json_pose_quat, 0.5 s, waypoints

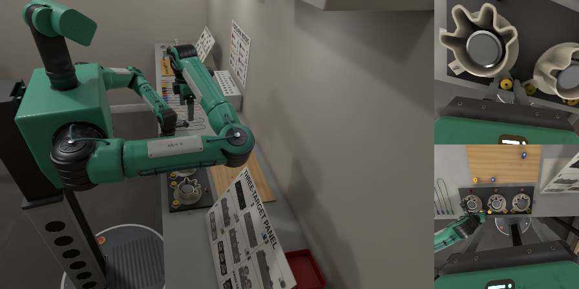R 423 31 367, 0 0 -100, 0 -100 0, 110. L 376 214 20, 0 0 -100, -4 -100 0, 32. Base. Camera 215 -825 900, 29 73 -62, 94 -34 3
{"right": {"position": [0.423, 0.031, 0.367], "rotation": [0.001, 1.000, 0.000, -0.001], "gripper": 0.110}, "left": {"position": [0.376, 0.214, 0.020], "rotation": [0.001, 1.000, -0.020, 0.000], "gripper": 0.032}, "base": [0.000, 0.000, 0.000]}

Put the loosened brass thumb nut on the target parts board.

{"right": {"position": [0.423, 0.031, 0.368], "rotation": [0.000, 1.000, 0.000, 0.000]}, "left": {"rotation": [0.002, 0.845, -0.534, 0.000]}}
